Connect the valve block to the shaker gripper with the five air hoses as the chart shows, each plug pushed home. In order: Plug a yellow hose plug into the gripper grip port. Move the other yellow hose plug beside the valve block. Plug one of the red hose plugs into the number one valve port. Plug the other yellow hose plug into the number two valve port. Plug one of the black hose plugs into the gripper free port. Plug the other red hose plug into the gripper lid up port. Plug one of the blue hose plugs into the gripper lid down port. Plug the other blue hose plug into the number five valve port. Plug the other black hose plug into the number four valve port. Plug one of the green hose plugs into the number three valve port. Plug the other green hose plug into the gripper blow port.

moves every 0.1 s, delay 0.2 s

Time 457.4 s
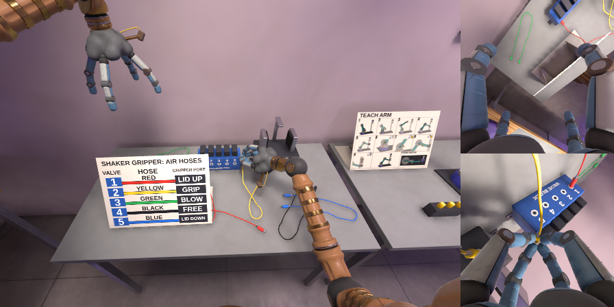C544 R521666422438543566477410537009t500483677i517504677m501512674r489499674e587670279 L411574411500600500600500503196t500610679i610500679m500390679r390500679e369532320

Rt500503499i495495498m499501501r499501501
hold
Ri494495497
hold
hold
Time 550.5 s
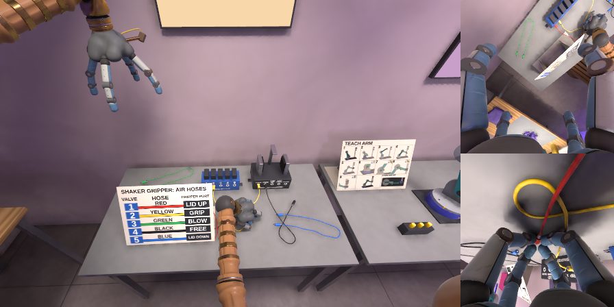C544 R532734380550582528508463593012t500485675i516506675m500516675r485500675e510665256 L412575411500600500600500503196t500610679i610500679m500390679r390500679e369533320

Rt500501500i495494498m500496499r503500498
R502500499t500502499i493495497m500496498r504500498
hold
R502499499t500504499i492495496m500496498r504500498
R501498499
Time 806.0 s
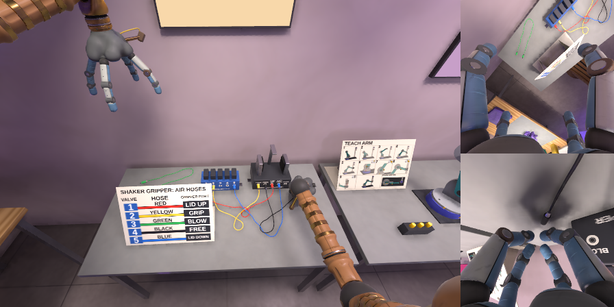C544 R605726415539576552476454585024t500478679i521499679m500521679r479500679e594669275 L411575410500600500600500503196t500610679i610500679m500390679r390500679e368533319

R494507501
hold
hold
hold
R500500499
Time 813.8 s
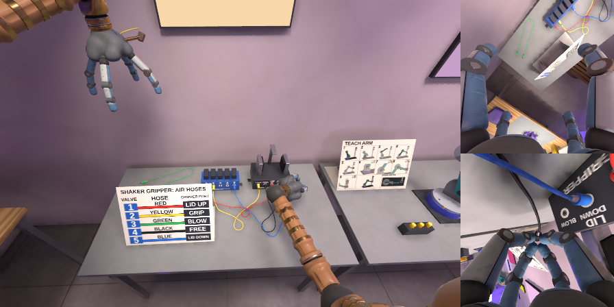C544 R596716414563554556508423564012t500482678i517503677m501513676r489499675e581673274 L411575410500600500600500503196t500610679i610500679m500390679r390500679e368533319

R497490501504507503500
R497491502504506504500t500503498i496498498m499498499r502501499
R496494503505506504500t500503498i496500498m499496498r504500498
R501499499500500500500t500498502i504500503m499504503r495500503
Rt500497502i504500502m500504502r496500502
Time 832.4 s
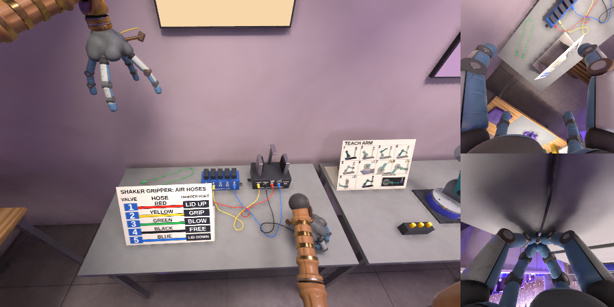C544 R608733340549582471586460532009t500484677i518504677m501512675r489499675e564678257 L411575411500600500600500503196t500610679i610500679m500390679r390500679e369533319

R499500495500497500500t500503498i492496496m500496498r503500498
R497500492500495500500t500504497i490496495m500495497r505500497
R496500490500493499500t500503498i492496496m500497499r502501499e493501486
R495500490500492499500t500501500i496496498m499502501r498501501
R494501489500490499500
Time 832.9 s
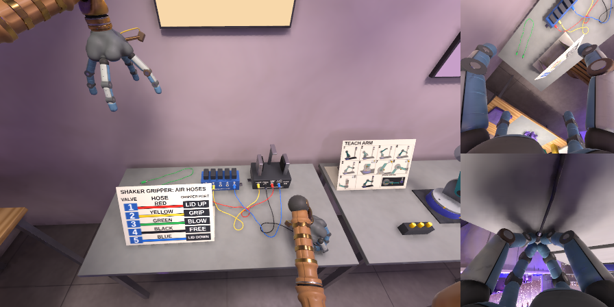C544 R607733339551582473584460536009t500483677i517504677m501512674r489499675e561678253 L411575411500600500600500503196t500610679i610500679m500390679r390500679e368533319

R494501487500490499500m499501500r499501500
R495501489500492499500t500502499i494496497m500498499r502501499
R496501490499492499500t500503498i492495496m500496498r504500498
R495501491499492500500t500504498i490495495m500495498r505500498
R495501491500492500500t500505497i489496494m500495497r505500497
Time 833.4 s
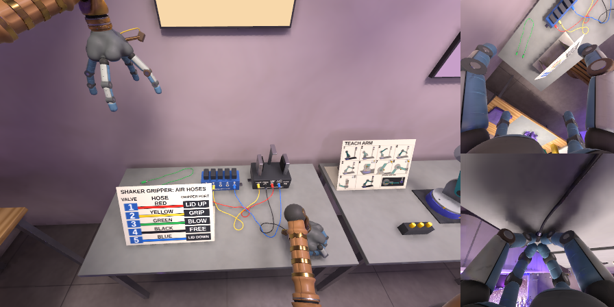C544 R605733334555581481578459548010t500484677i518505678m500513675r488500675e558678243 L411575411500600500600500503196t500610679i610500679m500390679r390500679e369533320

R495501491500492499500t500506497i488495494m499494497r506501497
R495501491500492499500
R494500491500492500500i488495494m499494497r506501497
R494500491500492500500
R494500492500492499500
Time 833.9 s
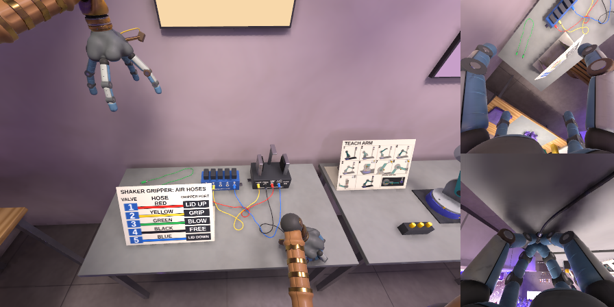C544 R601733330558581489569458560007t500484676i516505677m501511674r490499674e554678233 L411575411500600500600500503196t500610679i610500679m500390679r390500679e369533320

R494500493500492499500i490495495m499496498r504502498
R493500493501492499500t500502499i494495497m499500500r500502500
R493500492501492499500t500501500i496495498m499502501r498502501e502496482
R493500491501492499500
R494500490501492499500i496495498
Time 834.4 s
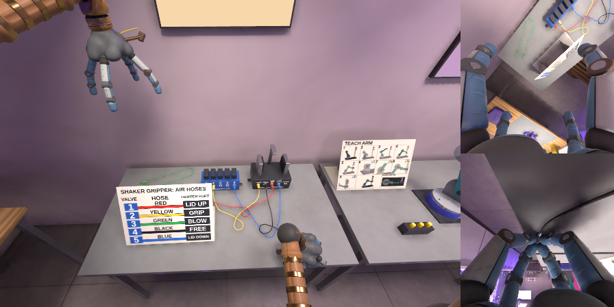C544 R598733327560580499558458569007t500484677i516505677m501511675r490499675e551676223 L411575411500600500600500503196t500610679i610500679m500390679r390500679e369533320

R495501491501492499500i494495497m500499499r501501499
R496501493501493499500t500503498i493495496m500497498r503500498
R497501494501495499500t500504498i491495496m500496498r504500498
Rt500505497i490495495m500495497r505501497
Rt500506497i489495494m500494497r506501497
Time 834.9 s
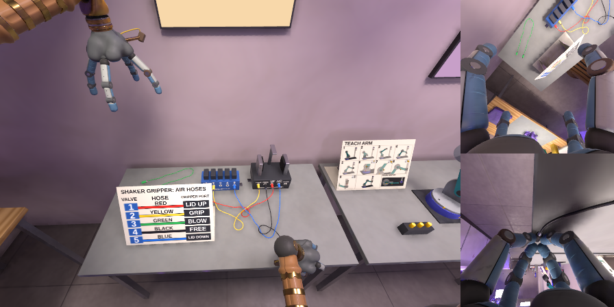C544 R594733323561579509546455577009t500484677i517505677m500512675r489499675e552673212 L411575411500600500600500503196t500610679i610500679m500390679r390500679e369533320

Rt500505498i491495495m500495498r504501498
R501500499t500502499i495495497m499500500r499501500
Ri494495497m499499500r501501500
Ri495495497m499500500r500501500
Rt500501499i496495498m500501500r500501500
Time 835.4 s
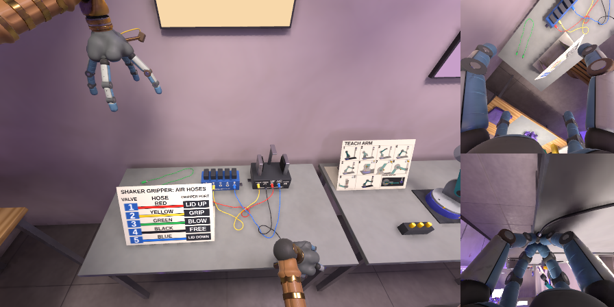C544 R593733323561578511545455577008t500484677i516505677m501511675r490499675e552673211 L411575411500600500600500503196t500610679i610500679m500390679r390500679e369533320

hold
Rt500503499i494495497m500498499r502501499
Rt500504498i492495496m500496498r503501498
Rt500505497i491495495m500495497r505501497
Rt500506497i490495495m500494497r506501497
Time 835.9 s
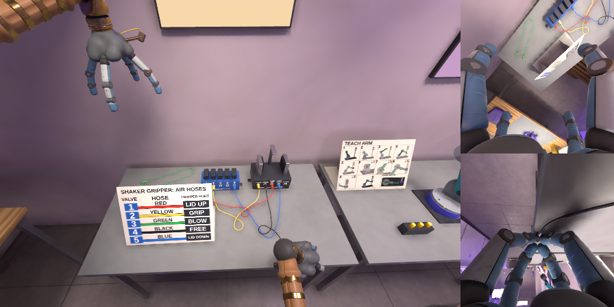C544 R593733322561578511545455577010t500484677i517505677m500513675r488499675e551673211 L411575411500600500600500503196t500610679i610500679m500390679r390500679e369533320

Rt500502499i494495498m500499500r501501500
Rt500501500i497495499m499501501r498501501
hold
Rt500503499i494495497m500498499r501501499
R501500499t500504498i492495496m500496498r504501498
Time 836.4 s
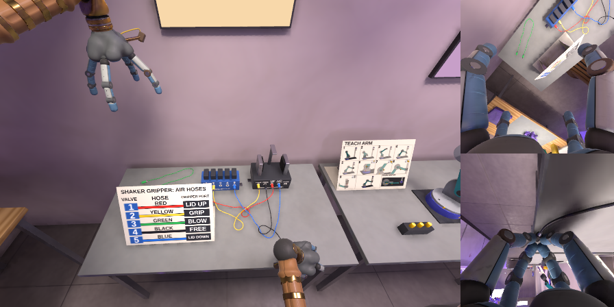C544 R593733322561578510545455577009t500484677i516505678m500512676r489499675e552673211 L411575411500600500600500503196t500610679i610500679m500390679r390500679e369533320

hold
Rt500505498i492495496m500496498
Rr504501499
hold
Rt500504498m500497499r502501499
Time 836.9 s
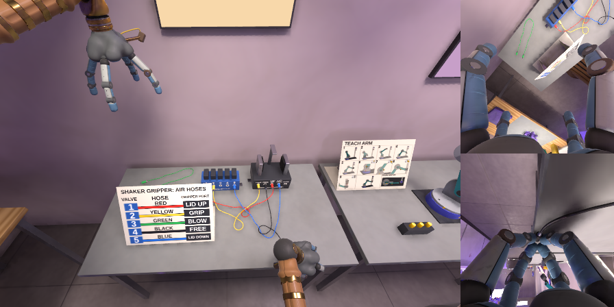C544 R593733322561578510545455577008t500484677i516505678m500512675r489499675e551673211 L411575411500600500600500503196t500610679i610500679m500390679r390500679e369533320

Rt500502499i496495498m499500500r499501500e505501502
Re511502503
Re515502503
Re516502503
Rt500503498i494495497m500497499r502501499e516502504
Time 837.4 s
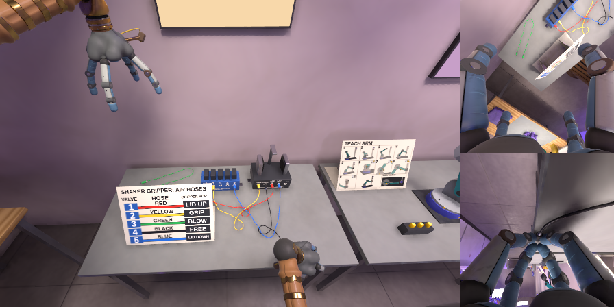C544 R593733322561578510545455577009t500484678i516505678m500512676r489499676e554673211 L411575411500600500600500503196t500610679i610500679m500390679r390500679e369533320

Rt500504498i493495497r503501499e515501504
Ri492495496m500495498r505501498e515501504
Rt500502499i496495498m500499500r501501500e515501504
Re514501505
Re514501505
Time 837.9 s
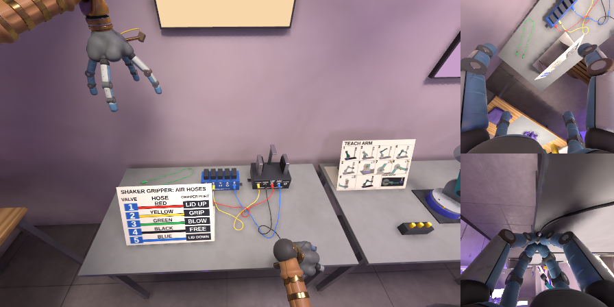C544 R593733322561578511545455577008t500484678i516505677m500512676r489499676e562673211 L411575411500600500600500503196t500610679i610500679m500390679r390500679e369533320

Rt500503498i494495497m500498498r502501498e514501505
Rt500504497i492495496m500496497r503501497e514501505
Rt500506497i491495495m500495497r505501497e514500505
Rt500502499i496495498m500499500r500501500e514500506
Re514500506
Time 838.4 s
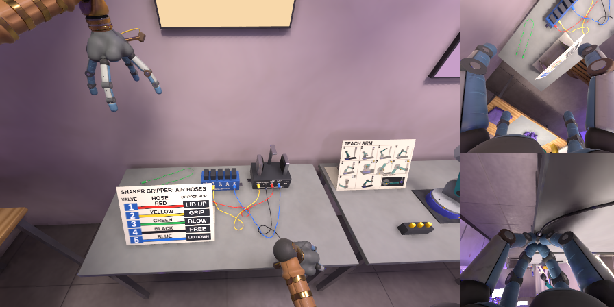C544 R593733322561578511545455577009t500484677i516505677m500512676r489499675e571673213 L411575411500600500600500503196t500610679i610500679m500390679r390500679e369533320

Re514500506
Rt500503498i494495497m500498498r502501499e514500506
Re514500507
Rm500498499e514499507
Re514499507
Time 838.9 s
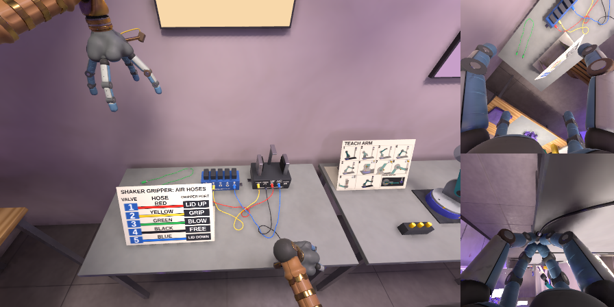C544 R593733323561578511545455577009t500483678i516504677m500512676r489499676e579673215 L411575411500600500600500503196t500610679i610500679m500390679r390500679e369533320

Rt500503499i496496498m500499500r500501500e514499507
Re514499508
Ri495496497m500498498r502501499e514498508
Rt500505498i493496497m500496498r504501498e515498509
Rt500506497i492496496m500495497r505501497e515498509
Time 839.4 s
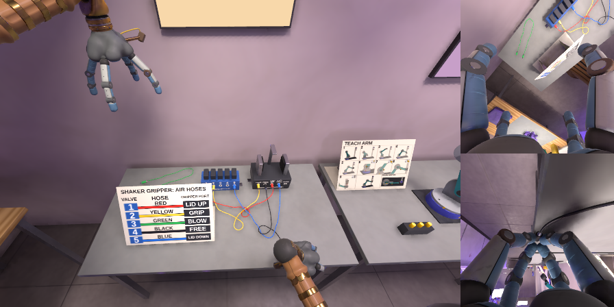C544 R593733322561578511545455577009t500483678i515504677m500512676r488499676e587672218 L411575411500600500600500503196t500610679i610500679m500390679r390500679e369533320

Re514498509
Rt500506497i491495495m500494497r505501497e514498509
Re515497510
Re515497511
Re515496511
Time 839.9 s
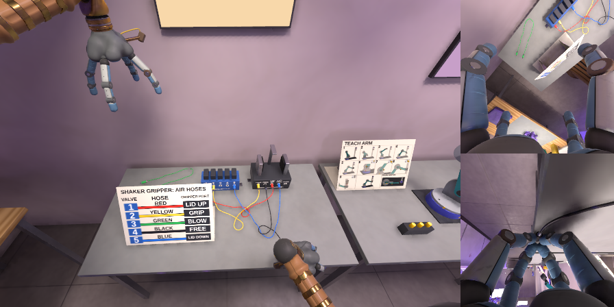C544 R593733322561578511545455577008t500484677i515505677m500511675r490499675e596670221 L411575411500600500600500503196t500610679i610500679m500390679r390500679e369533320

Re515496512
Re515496512
Re515496512
Re515495513
Rt500503499i495495498m500499500r501502500e515495514
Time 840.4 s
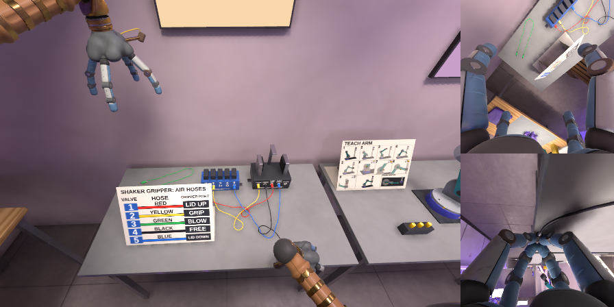C544 R593733322561578511545455577007t500484678i515505677m500511675r490498675e605668227 L411575411500600500600500503196t500610679i610500679m500390679r390500679e369533320

Re515494514
Rm500498499e515494515
Rt500505497i493495496m500496497r504501498e515494516
Rt500506497i491495496m500495497r505501497e515494516
Rt500507496i490495494m500494496r507501496e514493517
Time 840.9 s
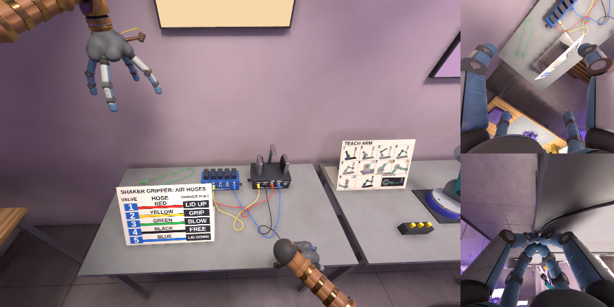C544 R593733322561578511545455577008t500484678i515505677m500512676r489499676e616663236 L411575411500600500600500503196t500610679i610500679m500390679r390500679e369533320

Rt500507496i489495494m500492496r507501496e510494513
Ri488495493m500492495r508501495
Rt500508496
hold
Rm500492496
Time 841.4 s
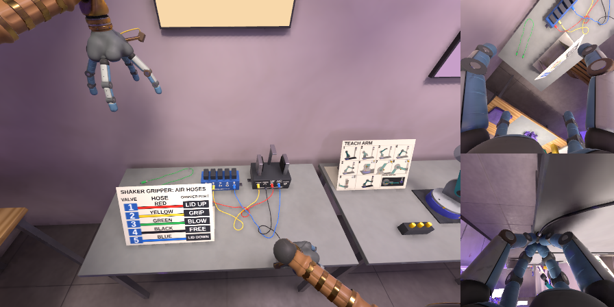C544 R593733322561578511545455577006t500485678i514505677m500511675r490498675e621661240 L411575411500600500600500503196t500610679i610500679m500390679r390500679e368533320

Rt500506496i490495495m500494497r505502497
Rt500503498i495495498m500499500r501502500
R500500499502500500500
R499500498503499499500t500504498i494495497m500497499r502502499
R499501496505498498500t500505498i492495496m500495498r504501498
R498501496507498498500t500506497i490495495m500494496r506501497
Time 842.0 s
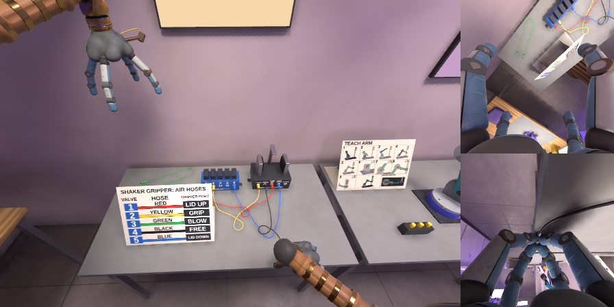C544 R593733322561578511545454577008t500484678i515505677m500511676r489499676e621661240 L411575411500600500600500503196t500610679i610500679m500390679r390500679e368533320

R498501495507499498500t500507496i489495494m500493495r507501496
R499501495508499498500t500508496i488495493m500491495r508501495
R499501496508499498500m500492495
R499501496507499498500
R499501496507499498500m500491495r508502495
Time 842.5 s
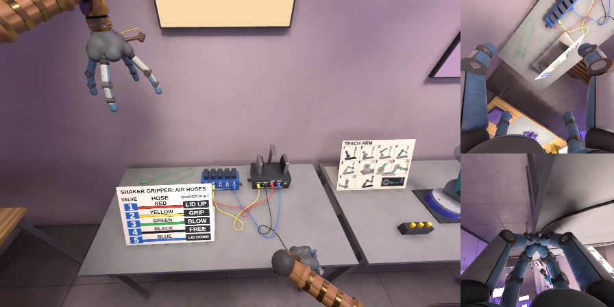C544 R592733321564574522541443571006t500485677i514505677m500511675r490498675e624659238 L411575411500600500600500503196t500610679i610500679m500390679r390500679e368533320

R500501496508499498500
R500501496508499498500
R500501496507499498500
R500501497506499498500
R500501498504500499500
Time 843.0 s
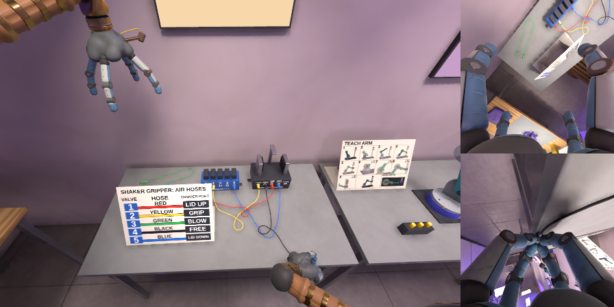C544 R592734320566567534537432563006t500485678i514505677m500511676r491498675e625658236 L411575411500600500600500503196t500610679i610500679m500390679r390500679e368533320

R501501498502500500500
hold
hold
hold
hold
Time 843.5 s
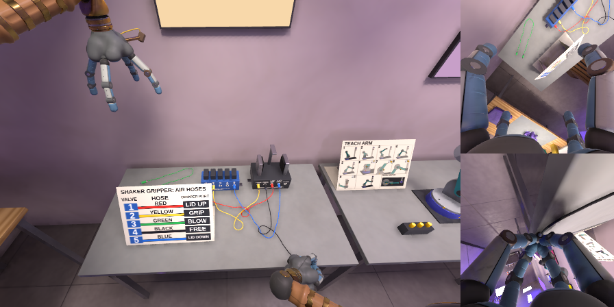C544 R592734319567563539536427558005t500486677i514506677m500511676r491498675e626657235 L411575411500600500600500503196t500610679i610500679m500390679r390500679e369533320

R500500498
R500500497
R501500496
Rt500506497i490494495m500493496r506501497
R501500497t500502499i495494498m501498499r501501500
Rt500503499i494494498m501497499r502501500
